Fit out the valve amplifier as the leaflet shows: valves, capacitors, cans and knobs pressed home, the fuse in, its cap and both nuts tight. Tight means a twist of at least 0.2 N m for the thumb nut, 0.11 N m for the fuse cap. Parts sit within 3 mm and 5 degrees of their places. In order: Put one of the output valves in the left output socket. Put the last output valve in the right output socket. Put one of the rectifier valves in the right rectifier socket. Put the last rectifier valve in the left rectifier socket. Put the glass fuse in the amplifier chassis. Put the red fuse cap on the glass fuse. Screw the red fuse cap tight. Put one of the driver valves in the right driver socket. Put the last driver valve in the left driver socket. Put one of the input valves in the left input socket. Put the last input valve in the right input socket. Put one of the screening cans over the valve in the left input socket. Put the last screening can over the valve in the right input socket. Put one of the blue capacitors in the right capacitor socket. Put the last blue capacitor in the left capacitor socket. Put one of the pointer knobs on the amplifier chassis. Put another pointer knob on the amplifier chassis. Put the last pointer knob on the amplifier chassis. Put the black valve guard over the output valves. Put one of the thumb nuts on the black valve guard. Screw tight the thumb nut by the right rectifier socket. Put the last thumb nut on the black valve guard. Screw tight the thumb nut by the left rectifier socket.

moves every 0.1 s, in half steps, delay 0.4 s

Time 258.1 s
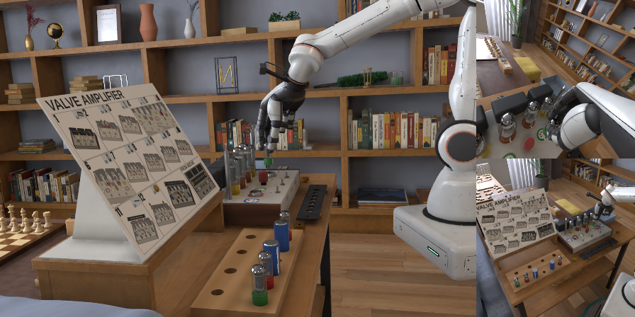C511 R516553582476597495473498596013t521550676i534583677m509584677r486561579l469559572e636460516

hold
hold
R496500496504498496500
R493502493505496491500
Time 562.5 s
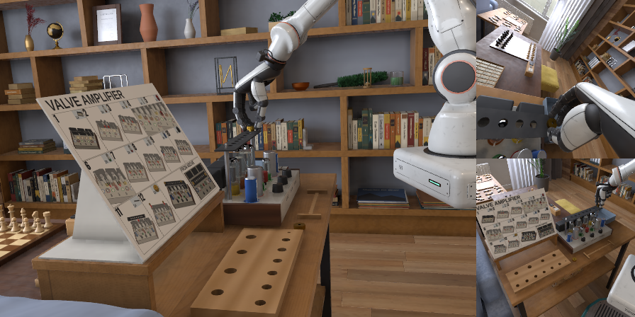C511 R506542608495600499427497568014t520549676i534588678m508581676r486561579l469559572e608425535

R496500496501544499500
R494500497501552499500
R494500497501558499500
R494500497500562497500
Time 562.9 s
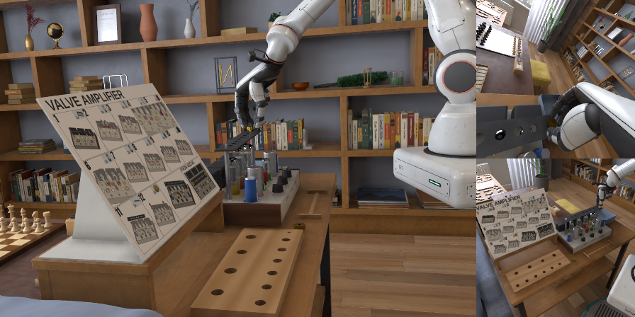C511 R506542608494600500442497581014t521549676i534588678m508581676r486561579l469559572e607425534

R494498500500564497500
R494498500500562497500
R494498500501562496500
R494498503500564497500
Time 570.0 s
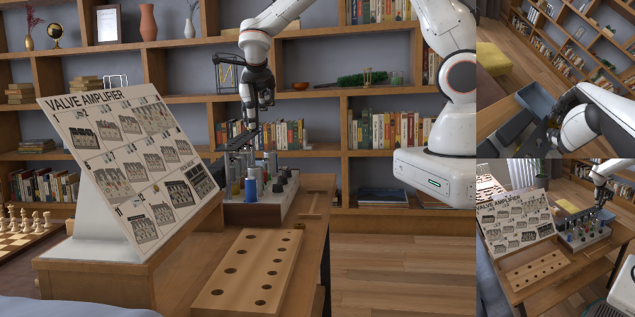C511 R506542609497600503501497600016t521547676i534585678m508583677r486558586l470557577e595429535

R501498499499540499500t507521493i498489496m500491496r499502498l499501498
R501498499500538500500t507520494
R501498499500538500500t507519495i498490497r500502499
R503498500499540499500t508522493i498489496m499489495l501500500
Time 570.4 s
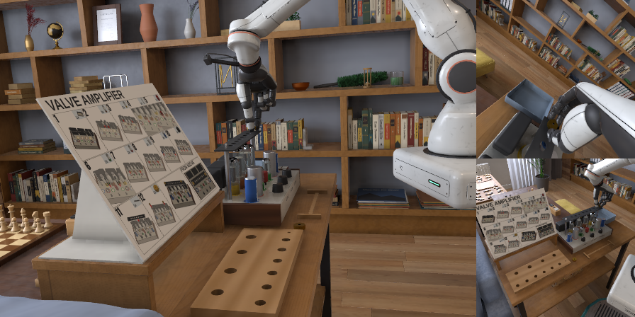C511 R507542610497600504527497596016t518547676i534585678m509583677r486559581l470559574e590432536

R501498499499538499500t509525492i498488496m499488495
R501500499500538500500t510528490i497486495m499487494
R501498501500540500500
R501498501499538499500t511527490
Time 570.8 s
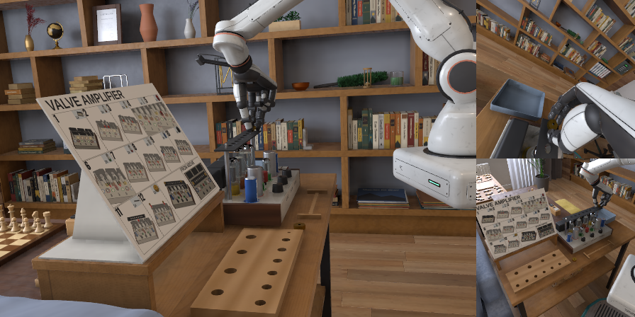C511 R508542610498600505554497584017t518547676i534585678m509584677r485561579l468560572e582436539

R503498500499530499500
R503498500500522500500
R504498501499512501500t513526491
hold
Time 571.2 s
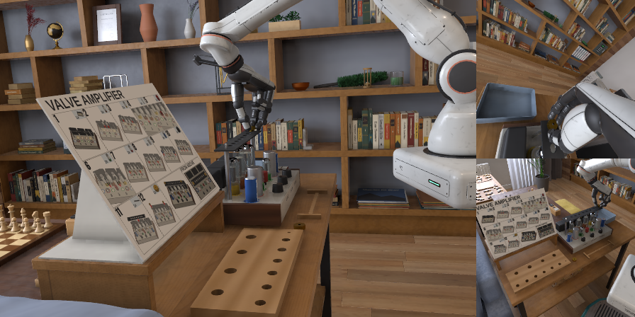C511 R508542610500600505576497564015t517548675i534584677m509583677r486561579l469560572e576443543

R503498500500502500500
Rt514527490
hold
Rt515527490i496485495
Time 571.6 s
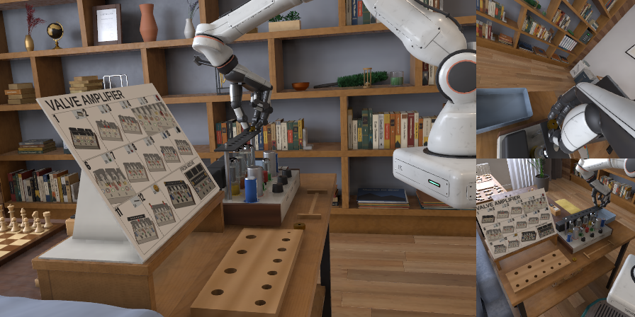C511 R509542610501600505586497551014t516548675i534584677m509583677r486561579l469560572e572446545

hold
R503498500500504500500
R504498501500510500500
R504498501499518501500t515527490
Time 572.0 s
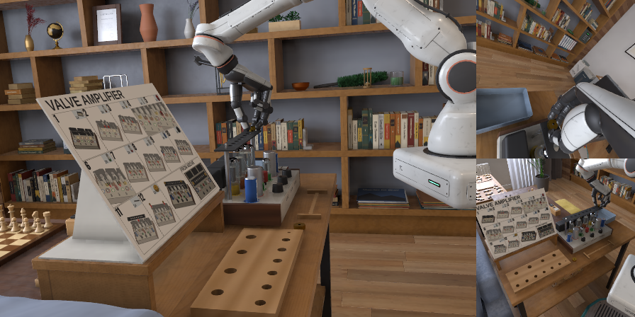C511 R509542610501600505586496551014t516548675i534584677m509583677r486561579l469560572e572447545

R503498500499524501500
R503498500500528500500
R503498500500528500500t516528490
R503498500500528500500
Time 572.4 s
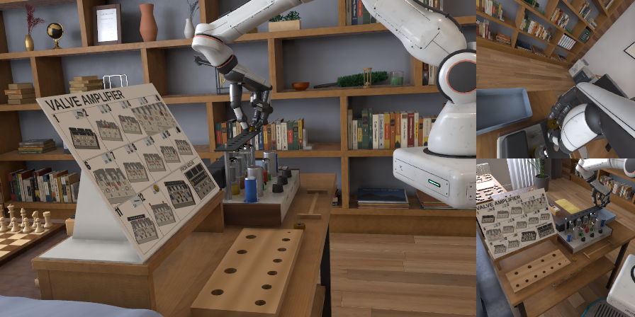C511 R509542610501600505587496548015t517548676i534584678m509583677r486561579l469560572e571447545

R503498500500528500500
R503498500499530501500
R503498500499530501500
R503498500499530499500
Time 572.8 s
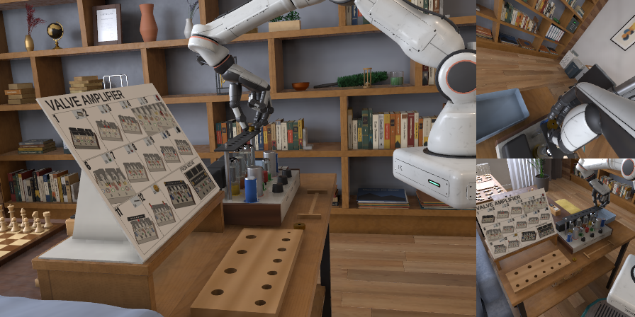C511 R509542610502600505595497532015t518547676i534584678m509583677r486561579l469560572e569451548

R504498501500530500500t517529490i496484494m499488495
R503498503499526501500
R504498504499520501500
R504498504500512500500t517528489i497482493m500493497
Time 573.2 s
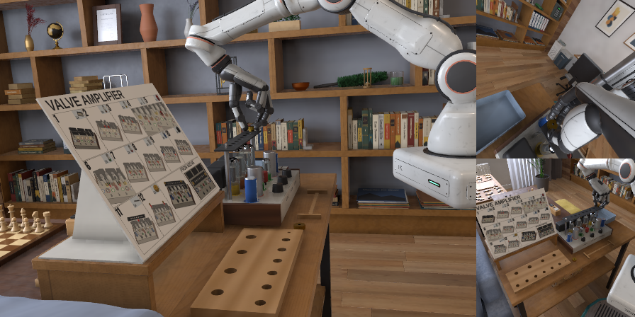C511 R510542609503600504599497512015t518547676i534585678m509583677r486561579l469560572e566456552

R504498504500506500500
hold
hold
hold
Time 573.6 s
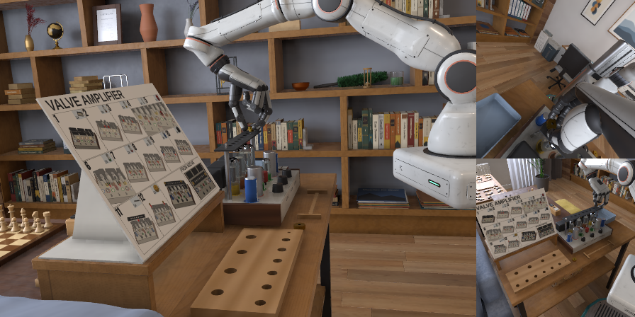C511 R510542609503600503600497494014t519547676i534586678m508579676r486561579l469560572e564461555

Rt509515496i497491497m500497499
Rt500501500i500500501m500500501
Rt500499500i500501500m500501500
Rt501499500i500502500m500502500
Rt502499499i500502499m500502499
Rt502498500i500503500m500503500
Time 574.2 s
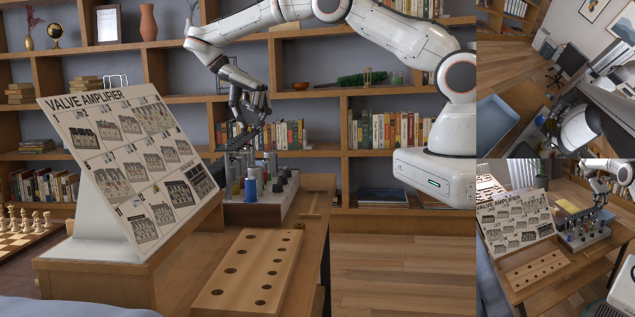C511 R510542608504600503600496493014t519547676i535585678m508579676r486561579l469560572e564461555

Rt503492500i500508500m500513501r500498505l501498505
Rt504492501m501515501l500498504
Rt503495501i499504500r500497509l501497508
Rt501500501i499501500m501503501r500498507l500499505
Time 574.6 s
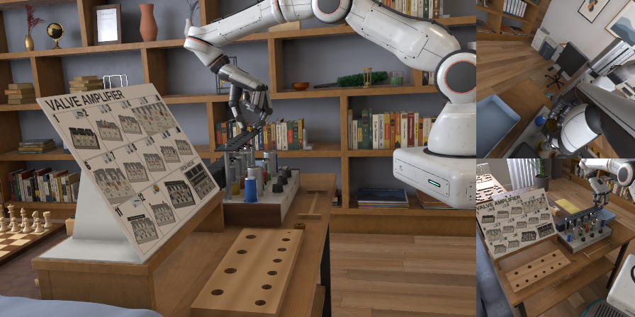C511 R510542609504600503600497492019t517544676i535587678m508581676r486561579l469560572e564461555

Rt500502500m500499501r500500505l500501504
Rr500500503l501500502
Rm500499500r500500503l501500502
hold
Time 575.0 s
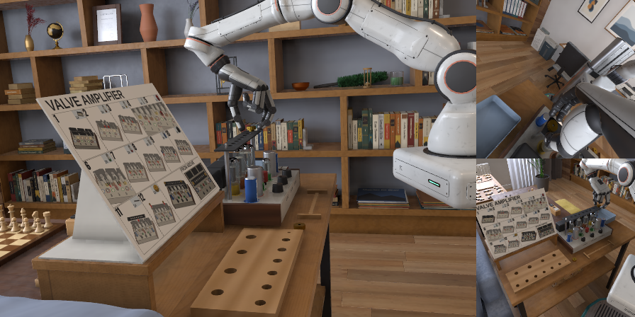C511 R510542609504600503600497492037t521536676i534595678m508595677r486559584l469558576e564461556

Rr500500502l500499502
hold
hold
Rl501500501
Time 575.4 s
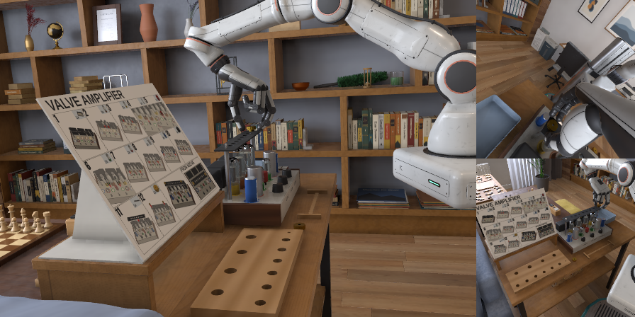C511 R510542609504600503600497492036t522538677i534595678m509596678r486558591l469557582e564461556

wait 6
R501498499501482501500
R501498499501460501500
R503496497500438500500
R503496497500422500500
R503496497503416500500
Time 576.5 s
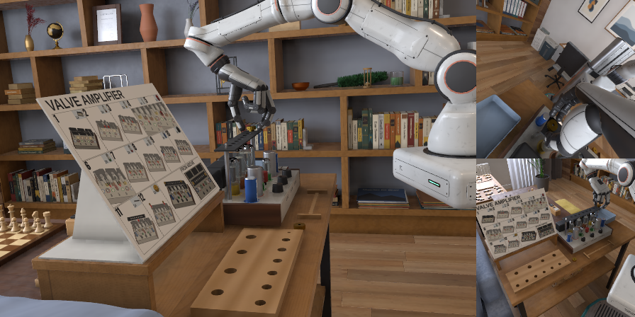C511 R510542609504600503600497493036t522538677i534595678m509595678r486558594l470556584e564461556

R501496496503416500500
R501498496501414501500
R503498497501414501500
R506498497501416501500t499499500
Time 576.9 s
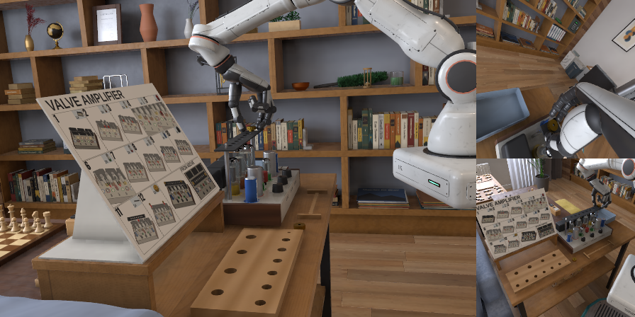C511 R509542610501600504590497543036t522538676i534595678m509595678r486558594l470556584e569451548

R506498497501414501500
R504500498501414501500
R504500498501416501500
R504500498501420501500t498499501
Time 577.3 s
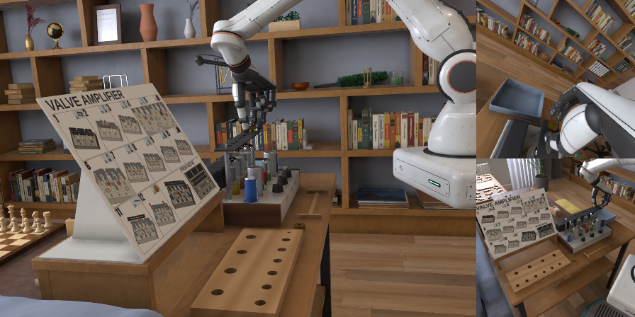C511 R507542610499600504545497589036t522538676i534595678m509595678r486558594l470556584e582437539

R506500500500424503500
R506500500500436503500
R506500500500448503500t498498500
R504502498500458503500
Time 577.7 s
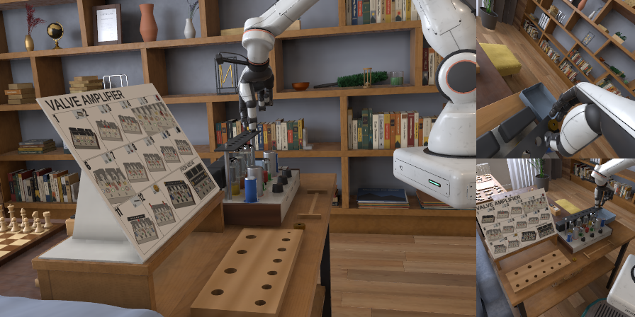C511 R506542609497600502482498598035t522538676i534595678m509595678r486558594l470556584e597428535

R504502501500464503500
R504500501500468503500
R503500503500472503500t500499500
R501498501499472501500t501500500
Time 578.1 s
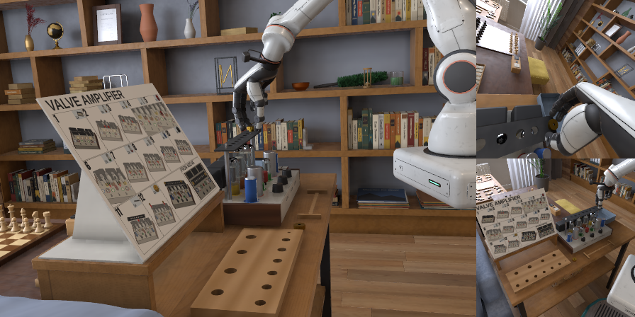C511 R505542607496600500440498580037t521538677i534596678m509595678r486558594l470556584e606425534

R501498501500472500500t501501500
R501498501500472500500
R501498499499470501500
R501498499499468501500
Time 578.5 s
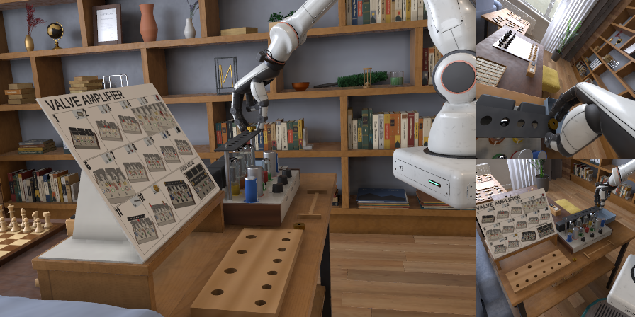C511 R506542607496600500422497563037t520537677i534595678m509595678r486558594l470556584e608425536

R501498499499464501500
R501498499499458501500
R500498500499452501500
R500500500497444500500
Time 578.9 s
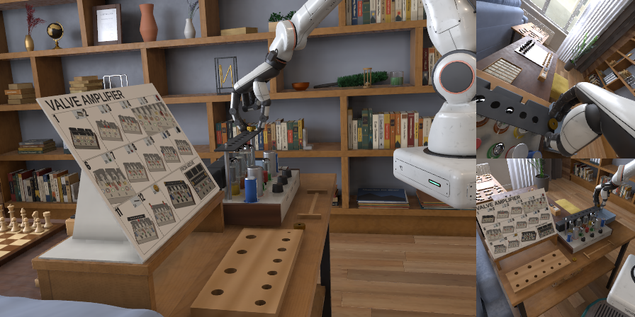C511 R506542607496600499410497544036t521538677i534595678m509595678r486558594l470556584e608425538

R501500499497436500500
R503500500497428500500
R503500500497418500500
R501500501496414499500
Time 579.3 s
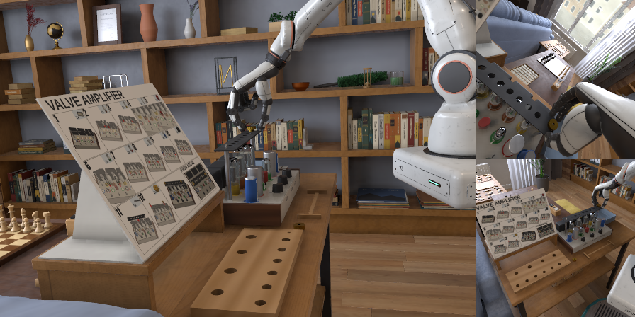C511 R506541606497600498401497510036t521538677i534595678m509595678r486558594l470556584e606427543

R501500501497414497500
R501500501497416497500
R501500499496418496500
R501502499497434494500
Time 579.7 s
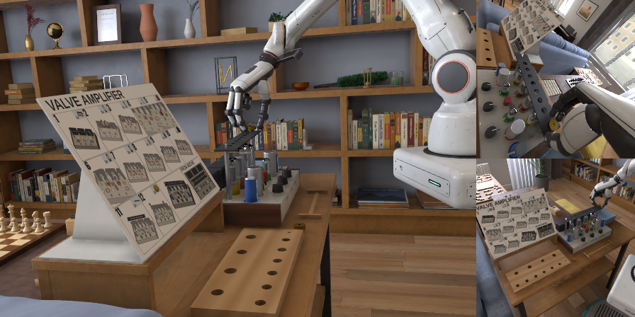C511 R507541605498600497412497453036t521538677i534595678m509595678r486558594l470556584e599433554

R501502499498452496500
R504498498498476496500
R504498498
hold
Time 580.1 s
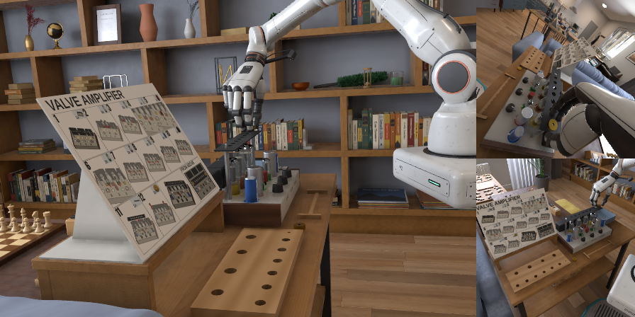C511 R509541605499600496451497413036t521538677i534595678m509595678r486558594l470556584e587446565

hold
hold
hold
hold
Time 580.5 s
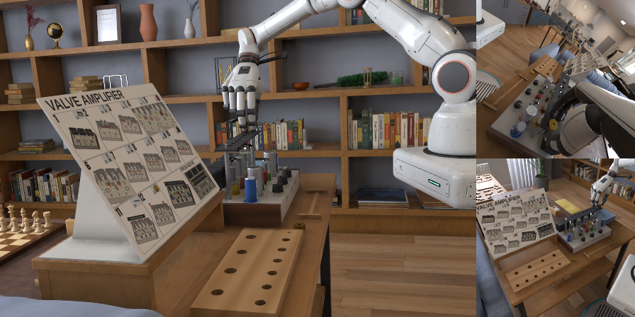C511 R509541605502600496471497404036t521538677i534595678m509595678r486558594l470556584e582452568

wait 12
Rt500505500i500496500m500495500
Rt500506500i500495500
R503498497i500495500m500495500
Rt500505500i500495500m500495500
Rt500505500i500495500m500495500
Rt500500499i500495500m500495500
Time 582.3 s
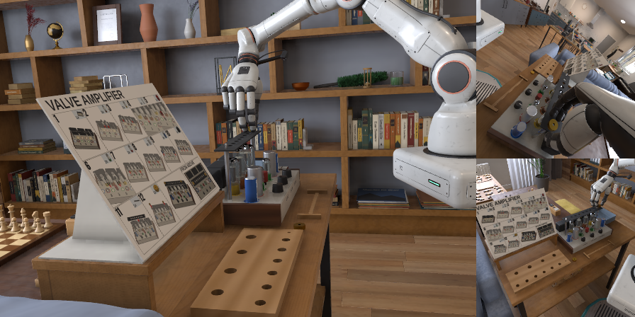C511 R509541605503600496471497404034t521539677i534594678m509594678r486558594l470556584e582452569

Ri500495500m500499500
Rt500505499i500499500m500498499
Rt502517496i499495498m500493497r500500497l500500498
Rt502525493i498491496m499490495r500500496l500500496
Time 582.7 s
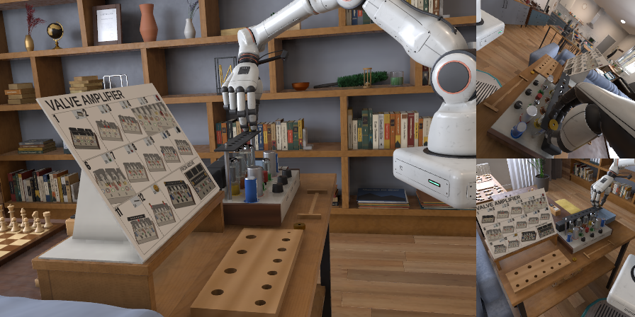C511 R510542605503600496471497404021t521545677i534587678m509587678r486558594l470556584e582452569

Rt502523493m499490495r500500496l501500496
Rt502521494r500500496l501501496
Rm500490496r500500496l501501497
Rr500501496l500501497
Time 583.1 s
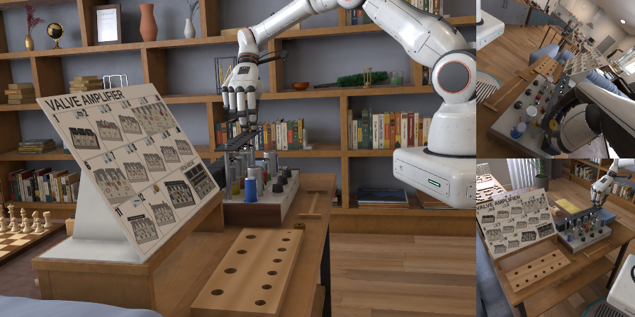C511 R510541605502600496471497404019t521545677i534585678m509586678r486558593l470556584e582452569

Rr500501496l500501497
hold
Rt502524492i498490497m500489496r499501496l500501497
Rt503528490i498488496m500487495r499501496l500501497
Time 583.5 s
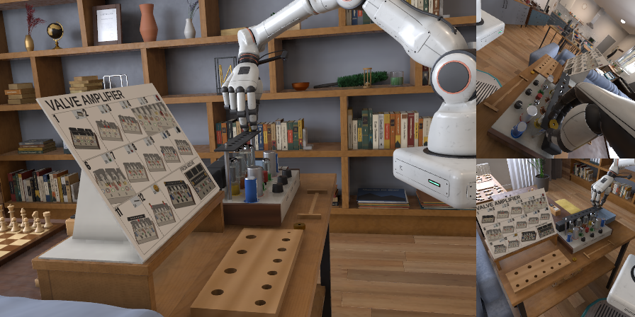C511 R510542605503600496471497404017t521547676i534584678m508585677r486557587l470557579e582452569

R501498499500506500500t503530489i498487495m499486494
R503498497500512500500r500502498l500501498
R501498496500518500500
R500498497500522500500r500502499
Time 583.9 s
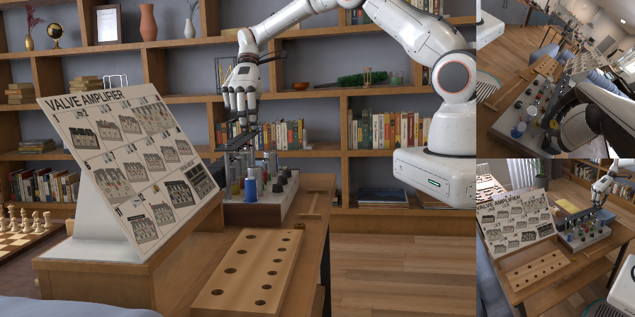C511 R510542605503600496471497404017t521547677i534584678m509586678r486558583l470558575e582452568

R500498497500524503500
R500498497500524503500
R500498497501524501500
R500498497501524501500
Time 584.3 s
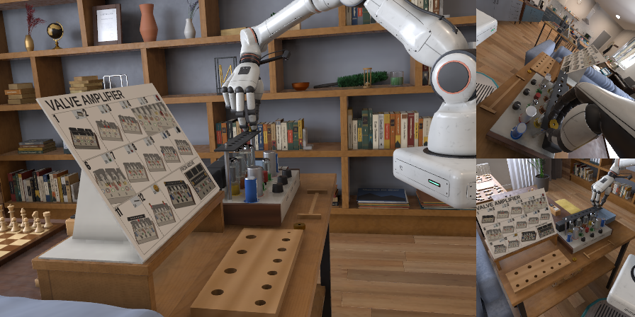C511 R510542605503600496463497407016t521547676i534584677m508585678r486560580l469560572e584450568

R500498497500524500500t508529490
R499498499500522500500
R499498499500518503500
R500498497500514503500
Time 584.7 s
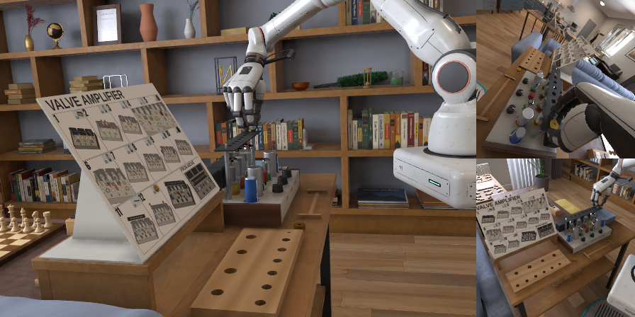C511 R509542605502600495447497415015t518548676i534583677m508585678r486561579l469560572e587446566

Rt511529490
R499498499
Rt513529489m500485493
hold
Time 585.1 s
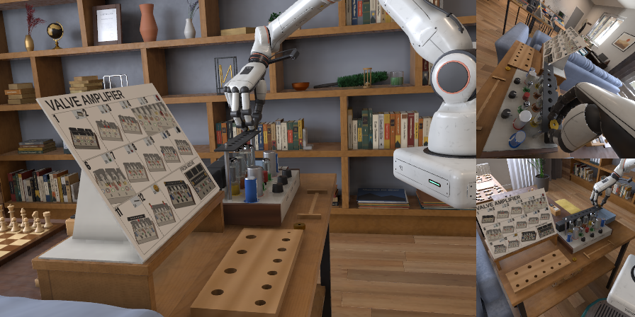C511 R509542605501600495434497425015t516548676i534582677m508586678r486561579l469560572e590443563

R500498497500504500500
R500498497500508500500t513530489i497489496
R501498499500514500500
R501498499501520501500
R501498499501526501500t515530489
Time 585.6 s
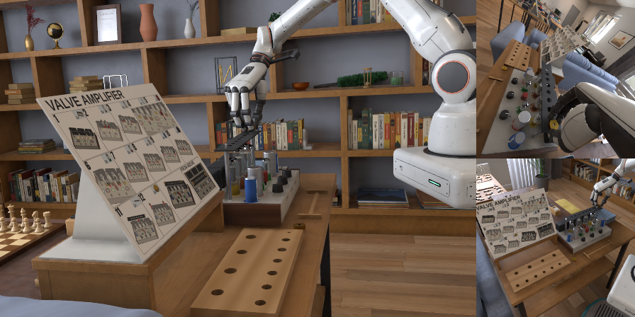C511 R509542605500600495432496426015t516547676i534582677m509586678r486561579l469560572e591442563

R501498499501528499500
R501498499500526500500
R503498497501526501500
R503498497501526501500t517530490i496487496
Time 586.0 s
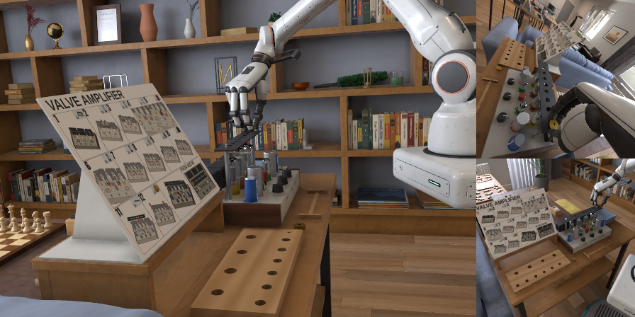C511 R508542605500600495426496433015t516547676i534582677m509586678r486561579l469560572e593440561

R500498497501520501500
R500498497500514500500
Rt520530489i496486495
hold
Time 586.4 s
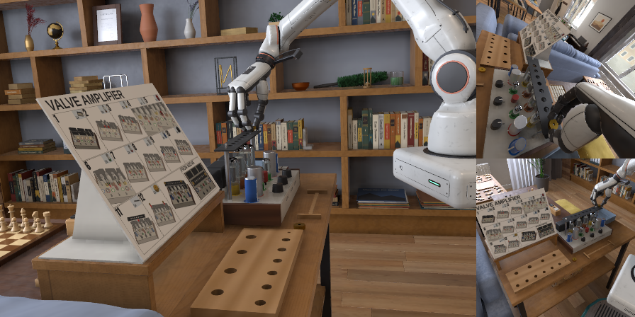C511 R508542605499600495416497446015t516548675i535583677m509585677r486561579l469560572e596437558

hold
hold
Rt512519495i498490497m499493497
Rt502503499i500498499m500499499
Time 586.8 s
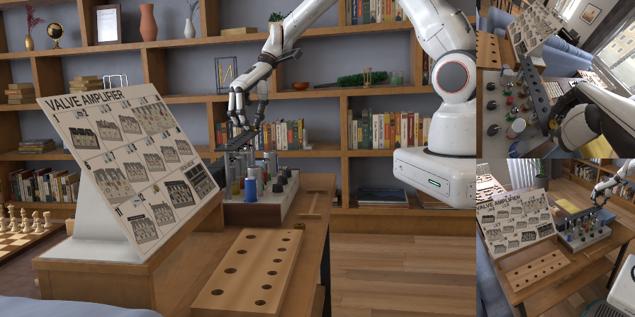C511 R507542605499600495410496456015t515548676i534584678m509585677r486561579l469560572e597435556

Rt500499500i500501500m500501500
R504500496t501499500i500502500m500501500
Rt502498500i500502500m500502500
Rt502498500i500503500m500502500
Rt503493500i500508500m500508500r500499502l501498503
Rt504493500i500511500m500510500r500499505l500498505
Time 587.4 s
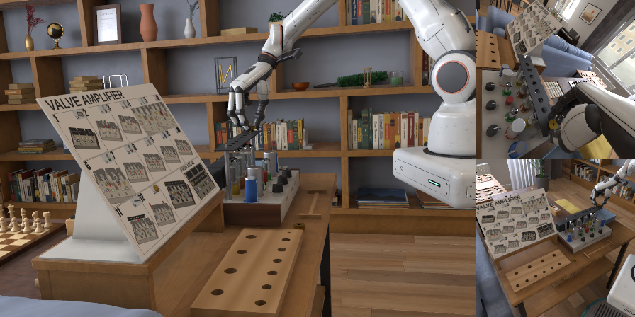C511 R507542605499600495410496457017t515546676i534585678m509585677r486561579l469560572e598435556

Rt504495500i500511500m500507500r500498505l501497508
Rr500498509
Rm500499501l500500504
Ri500501501r500499507l500500502
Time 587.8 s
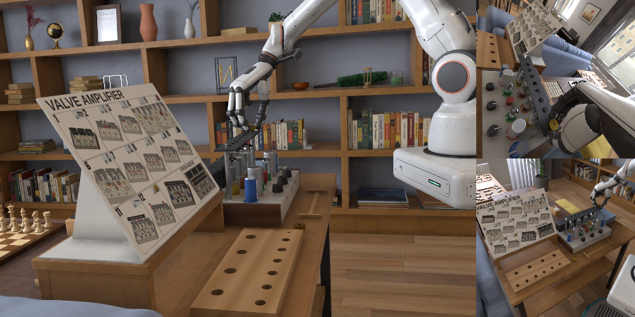C511 R507542605499600495410497457023t516543676i534587678m509588677r486561580l469560572e598435556

Ri500500501r500500503l500500502
Ri500497500r500500502l501500502
Ri500496500l501500502
R501496499501504499500i500496500
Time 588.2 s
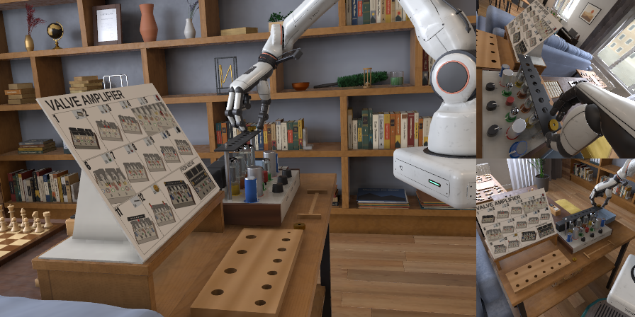C511 R507542605499600495410497457039t520537676i533599677m509596677r486558590l469556581e598435556

R501486499501510501500i500497500l500499501
R501474499501518501500l500499501
R503462497500526500500
R503458494500530500500i500501500
R504464487500532500500
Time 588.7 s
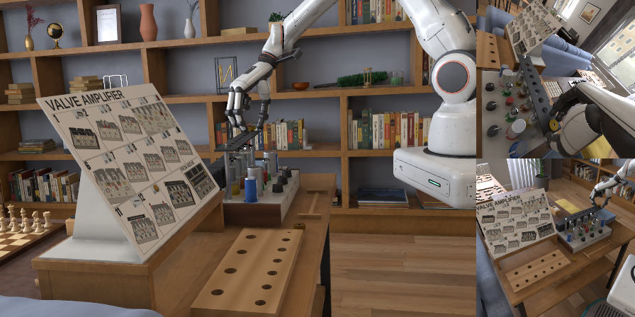C511 R507541605499600495409497458037t520537676i534596678m509595678r486557593l470556584e598435555

R506476481500534500500
R507484477503534500500
R507490474503532500500
R507494471501532501500
